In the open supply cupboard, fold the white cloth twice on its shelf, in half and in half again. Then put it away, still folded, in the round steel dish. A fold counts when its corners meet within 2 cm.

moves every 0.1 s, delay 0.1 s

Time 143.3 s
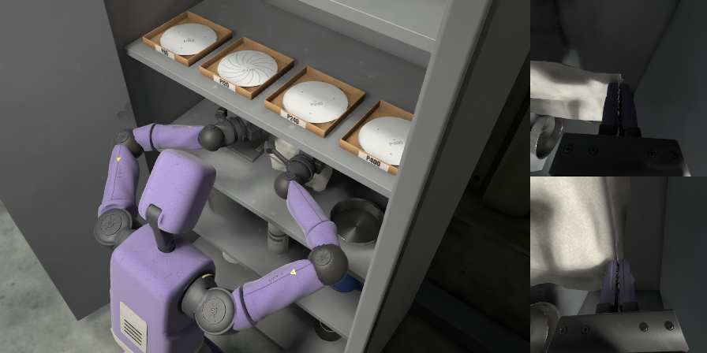C549 R538725477550511586507401509002e531720382 L508726501584511553508401509002e412729478

R505505511499500501500 L504504511498499501500
R498510501496500503500 L498510501496499503500
R491515489494500505500 L490515490494500505500
R487516483492500506500e500496494 L486516484493500506500
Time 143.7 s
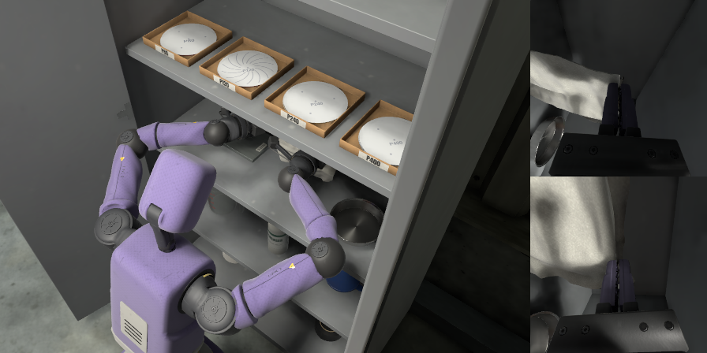C549 R539729481550516585510401512002e530720386 L510729505583516553511401513002e414729478

R486516482491500507500e499494494 L486516482491500507500
R486515482490500508500 L486515482490500508500
R486515482489500509500 L486514482490500509500
R487516482488500510500 L486515482489500510500
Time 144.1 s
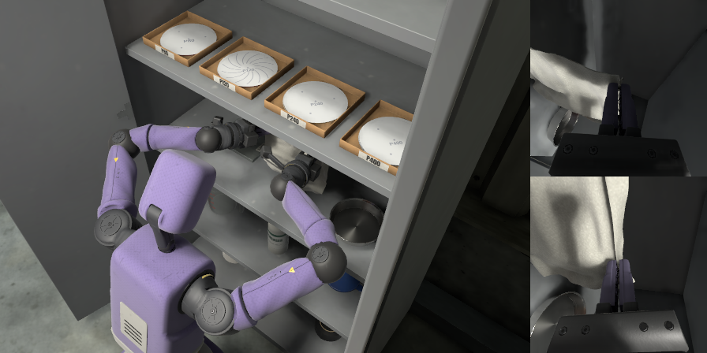C549 R533736474547531583520405524002e530718382 L503736498581531550520405525002e409729478

R487517483488500510500 L487517483488500510500
R487518484487501510500 L488518484487500510500
R488519485486501510500 L488518485487500511500
R489520485486500511500 L488519486487500511500e501496499
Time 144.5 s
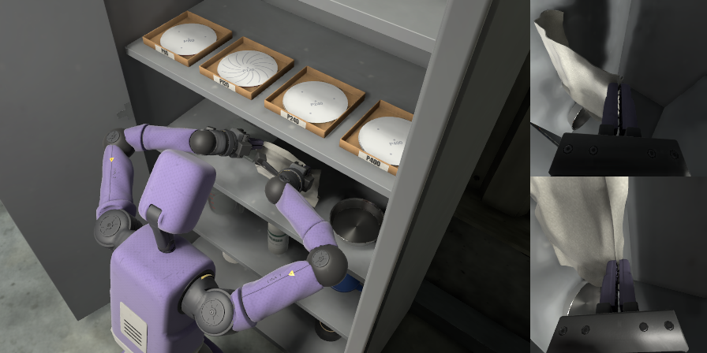C549 R528744467541552575534415540002e530717380 L498744491575550542534415541002e407727477

R489521486486500511500 L489521486486500511500
R490521487486500511500 L490521487486500512500
R492521489486500511500 L492521489486500512500
R497518495488500510500 L497518495488500510500
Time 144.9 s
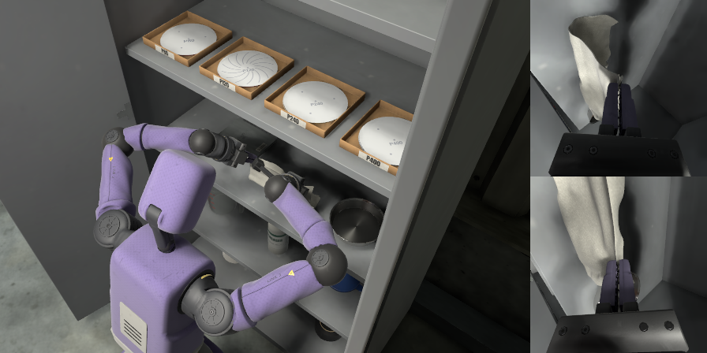C549 R523753462531572562546432556002e530717380 L493753486565570530547432557002e407727477

R502514502490500508500e498503512 L502514502491500508500
R504511505492500507500 L504512505492500507500
R505510506493500506500 L504511506492500506500
R506510506493500505500 L505510506493500506500
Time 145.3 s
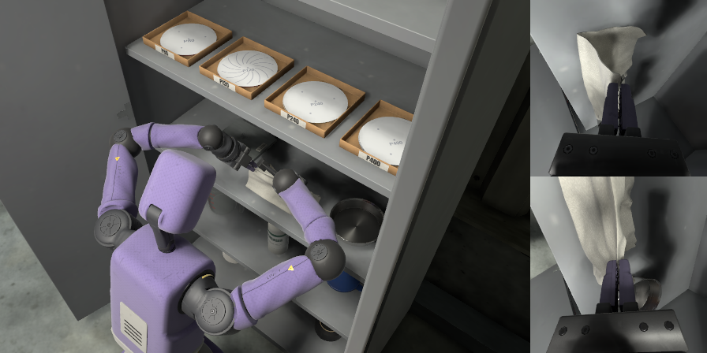C549 R523760462520585549555449566002e529718384 L494760486555582518555449566002e411728478

R506509507494500505500 L506509507494500505500
R507508507494500505500 L506508508494499505500
R507507507495500504500 L506506508495499505500
R503504504497500502500 L504503504
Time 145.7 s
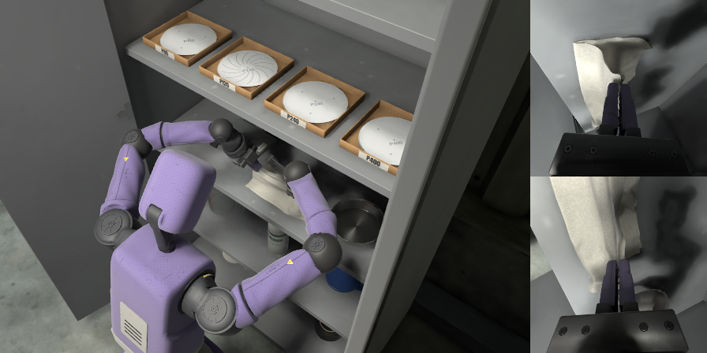C549 R526765466512591540558461571002e528721390 L497765490548588509558461571002e418729478

R500500500
hold
hold
L499499499500500500500
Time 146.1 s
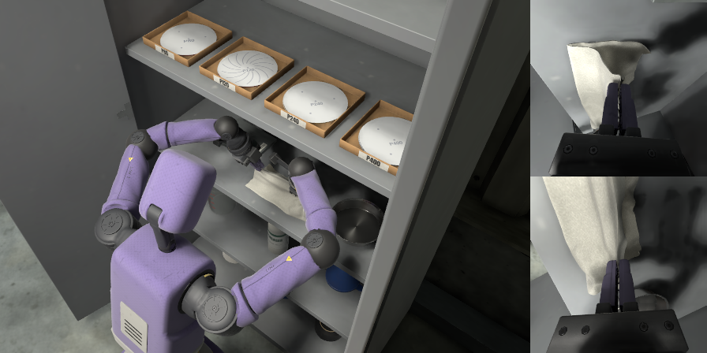C549 R527766467511592538559464572002e528722392 L498766491546589507559464572002e421730478

hold
R500500499 L499500500
R502504503 L501504504
R504509508 L504509508
R505511509 L505511509
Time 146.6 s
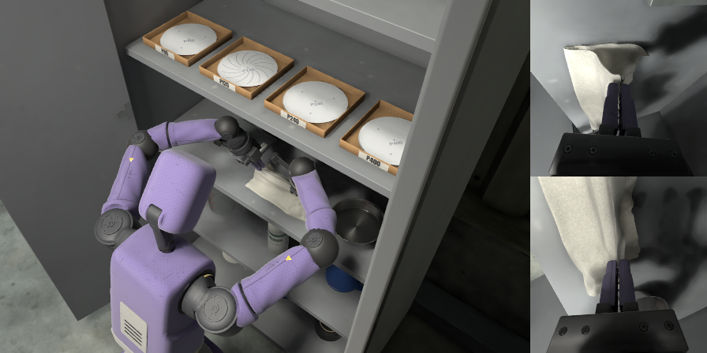C549 R528767468510592538559464572002e528723393 L498767493546589507559464572002e421730478

R505511509 L504511509
R504510508 L504510508
R504510507 L504510508
R504510507501500499500 L504510507e511503498
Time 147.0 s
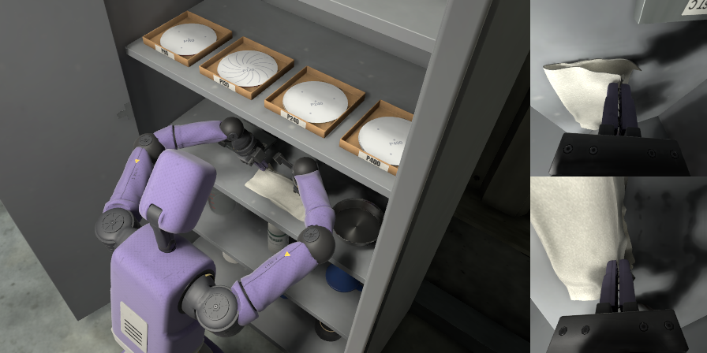C549 R530772473510592538559464572002e526726398 L501772497546589507559464572002e424733478

R504510506 L504509506501500499500e509503498
R504508505501500499500 L503508505e509507499
R503507504 L503507504501500500500
R502504502 L501504502501500500500
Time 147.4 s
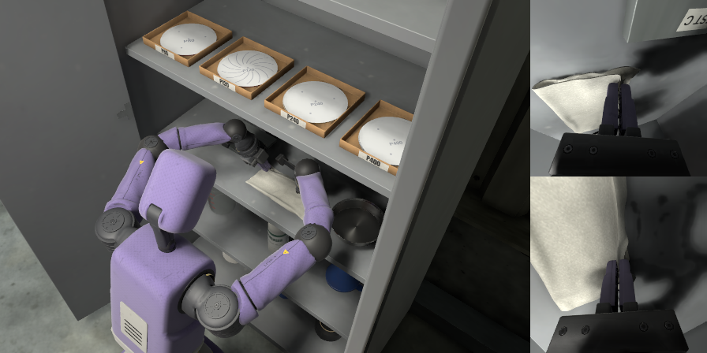C549 R533777476511592539559463572002e525729401 L503777500546588507559463572002e427735478

hold
hold
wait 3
L500499498
hold
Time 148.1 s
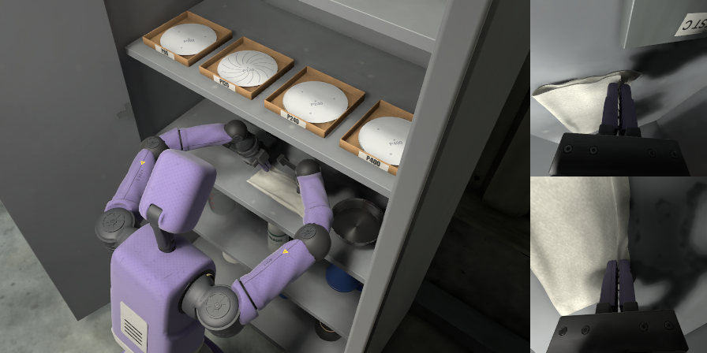C549 R533777477511591539559462572002e525730402 L503778501547588508559463572002e428736478

hold
hold
R499499498500500500528 L499498499500500500522
R499498498
L499498498
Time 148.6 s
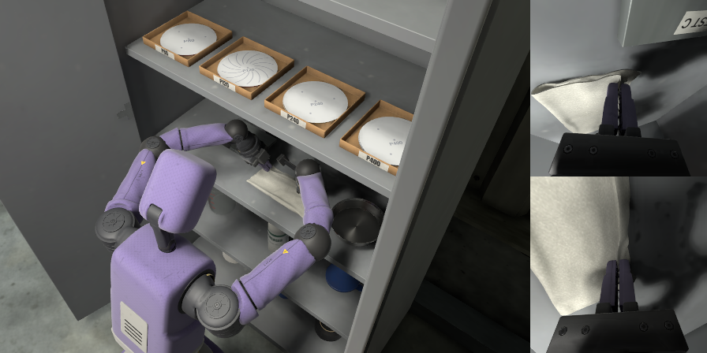C549 R533777477511592539559462572003e525730402 L504777501547588508559463572002e428735477

R499497498 L498497498
R498492496 L496493498
R498488494 L494488497
R497486493 L492486496
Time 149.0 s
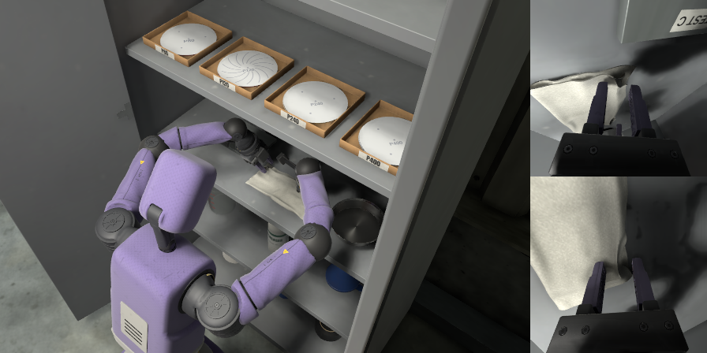C549 R533775476511592539559462572030e525729401 L503775501546588508559463572024e427735478

R496486492500502500500 L491486497
R492487494499512503500 L484488499500501501500
R487490497497522506500 L476490501499502501500
R484492499497526508500 L472491502498502502500
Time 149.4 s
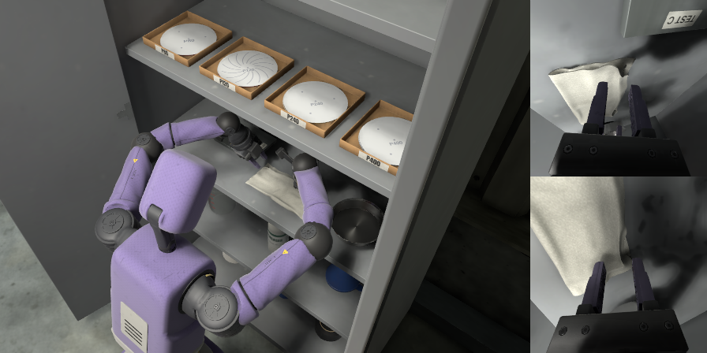C549 R530769474513592536569465564030e525726400 L497770501546589507560463571024e423732478

R485493500498527508500 L472492502
R488495502499527508500 L473492502499501502500
R489498503500527508500 L472492502499501502500
R490500504501527508500 L472493502500501502500
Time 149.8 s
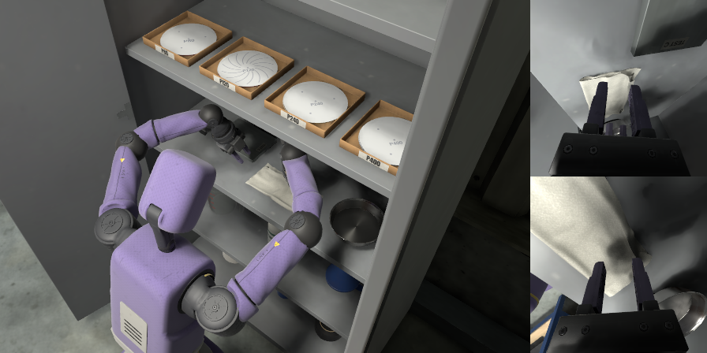C549 R524767476514595527592477531030e520723405 L485766503544590505562466571024e413732479

R491499505502527507500 L473494503500500502500
R492499505503527507500 L473495503500500502500e485496497
R492500505503527506500 L472495503501499503500e485497497
R493500504504527506500 L472495504502498504500
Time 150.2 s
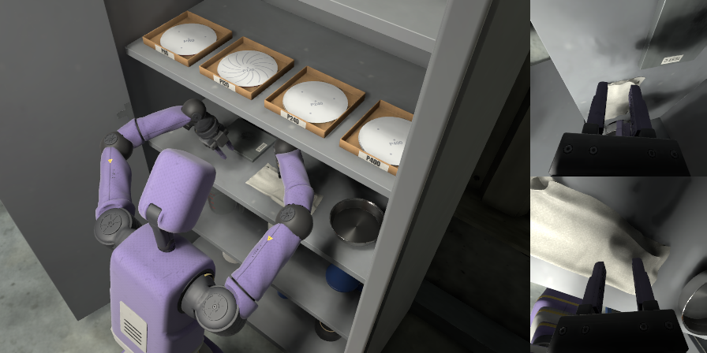C549 R521767479514596524599488489030e515723410 L473764505542591505563467571024e404731478

R493499505505527505500 L473496505503498504500
R493499506506527504500 L473496505503498504500
R494499505506525504500 L474496504503498504500
R496499502504516502500 L484498502502498503500
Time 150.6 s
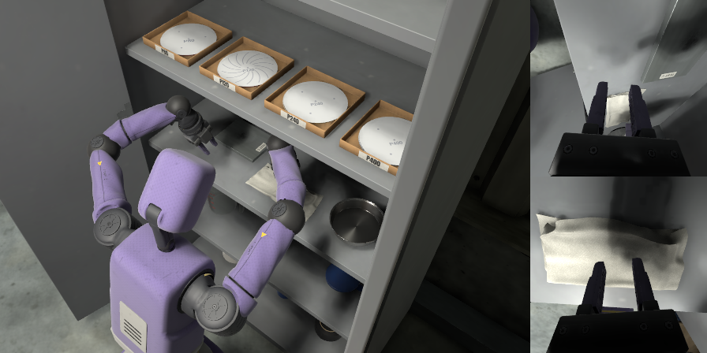C549 R518767482517595525586497450030e511723413 L460762507536593510562468571024e396731476

hold
hold
hold
hold
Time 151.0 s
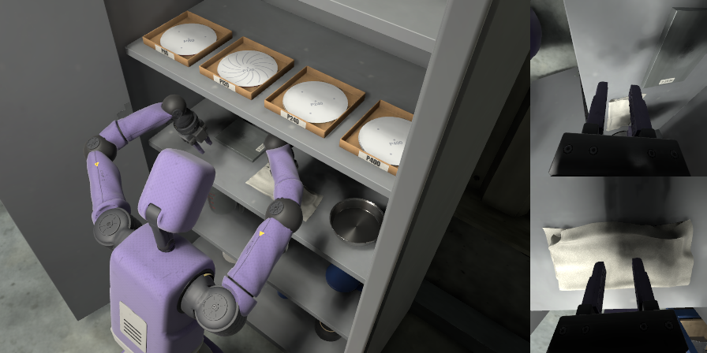C549 R517767483519595525581499442030e510723414 L458762508534593512562468572024e394732475

hold
R500506499498501502500
R500513500496501503500
R499515500497501502500
R500514499498501502500
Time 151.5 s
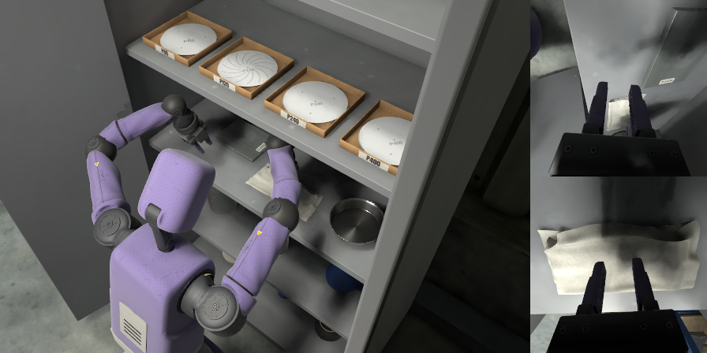C549 R517771484516596521581499441030e508726416 L458762508534593512562468572024e394732475

R500514498498500501500
R499514497
R499513497500500500500
R500511497
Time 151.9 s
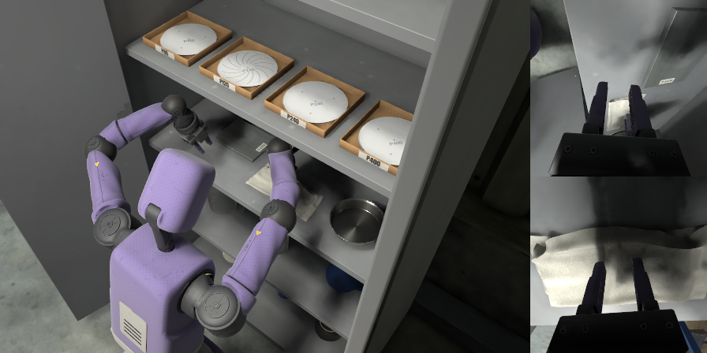C549 R517777484515597519580499441030e507730418 L458762508534593512562468572024e394732475

hold
R499502497
hold
hold
R499502497500500500490
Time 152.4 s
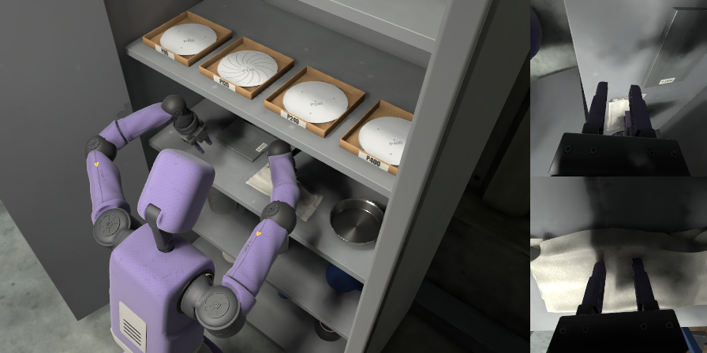C549 R517779484515597519580499441030e508731418 L458762508535593512562468572024e394732475

R499503497500500500490
R500503497500500500490
R500503497500500500490
R500503497500500500490
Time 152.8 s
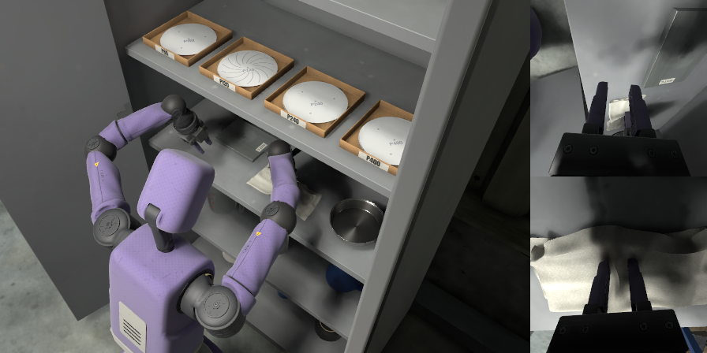C549 R517779484515597519580500440013e508731418 L458762508535593512562468572024e394732475

R500503497500500500494
R500503497499500500494
R500502497500500500500
R499496497501499501500
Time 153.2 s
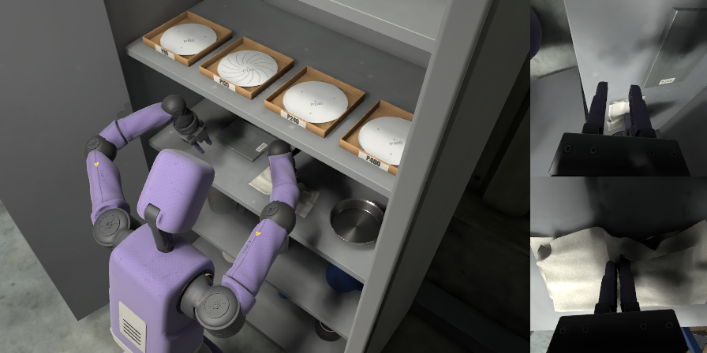C549 R517779484515597519580500440003e507731419 L458762508535593512562468572024e394732475

R499488497502499503500
R499483496503499504500
R499483496504499504500
R498483496504499504500
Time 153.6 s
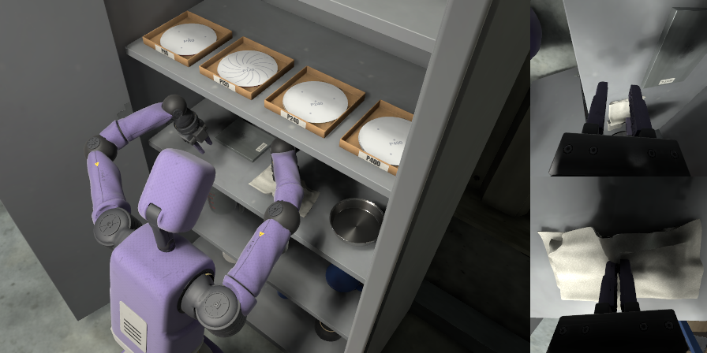C549 R517774484510597523581505442003e509729417 L458762508534593512562468572024e394732475

R498485496503499504500
R499491497501499503500
hold
hold
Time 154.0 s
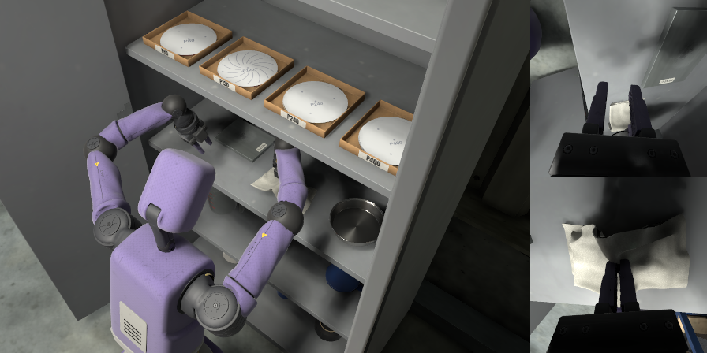C549 R517769484505596526582511443003e511727415 L458762508535593512562468572024e394732475

hold
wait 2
R500500496
hold
R500499496
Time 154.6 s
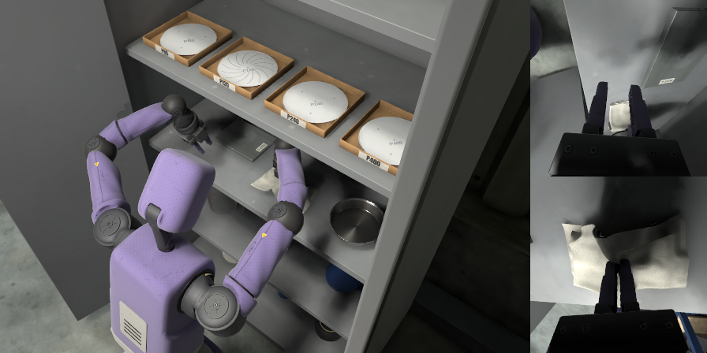C549 R517769484505597526582511443003e511727415 L458762508535593512562468572024e394732475

hold
hold
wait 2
R498495497504499507500
R498490496507498513500
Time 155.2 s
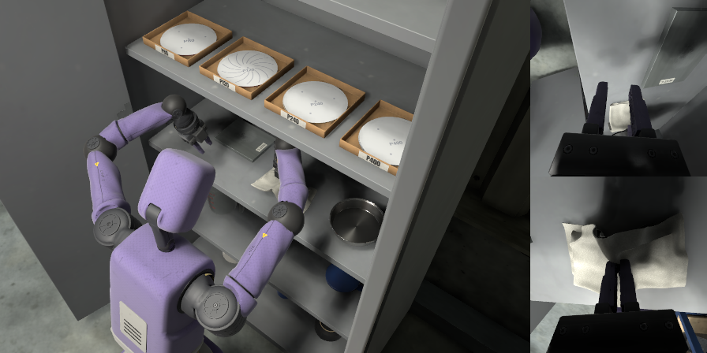C549 R517769484505597526582511443003e511726415 L458762508534593512562468572024e394732475

R498487496507498515500
R497486497507498516500
R497486497507498516500
R497486497507498516500
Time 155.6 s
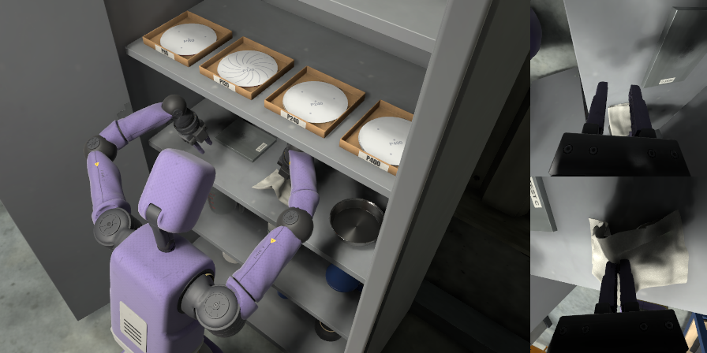C549 R516764484483592535578534448003e517727411 L458762508535593512562468572024e394732475

R495485497508498516500
R495484497508499516500
R495483498507499516500
R493483500507499516500
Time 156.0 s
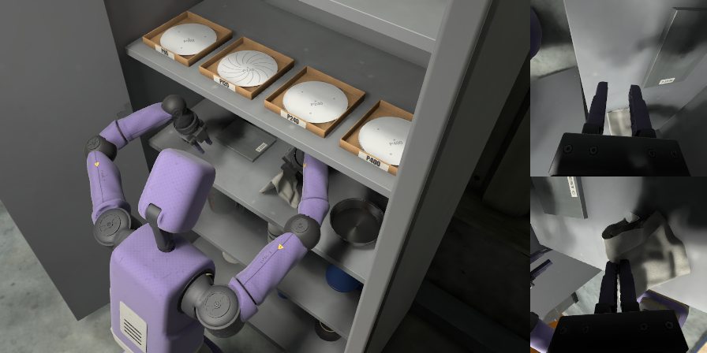C549 R515757483461581545568558455003e520730407 L458762508535593512562468572024e394732475

R492482501507499516500
R492482500506499515500
R494489499503500509500
R497496498501500503500
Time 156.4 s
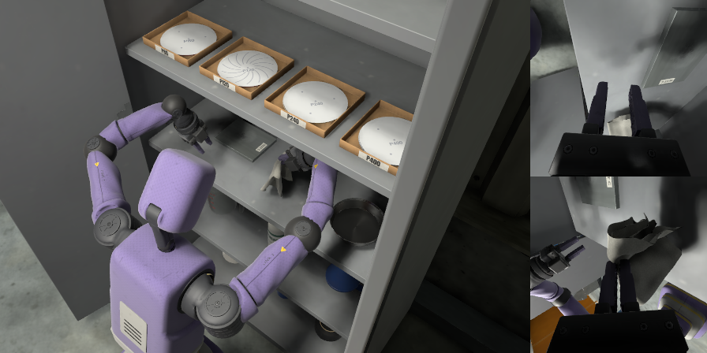C549 R512750485443564551553576463003e520731408 L458762508534593512562468572024e394732475

hold
hold
hold
hold
